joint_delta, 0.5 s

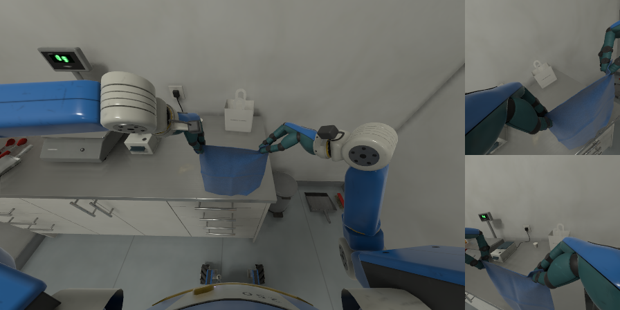R joints 17 22 5 143 56 -93 63, 440 -90 1216, 0 78 -62, 100 0 0, 0, tips 15 39 125, 20 50 125, 5 47 126. L joints 80 74 -59 142 70 -76 89, 441 89 1218, -2 -20 -98, -100 9 0, 0, tips 15 -38 125, 19 -50 125, 5 -47 125. Torso joints 740. Base. Head 0 48. Camera 132 0 1529, 67 0 -74, 0 -100 0

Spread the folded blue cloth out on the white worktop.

Rt502519493i499487495m500494497 L500500500500500500500501t502481493i500512495m500505497 B500500500
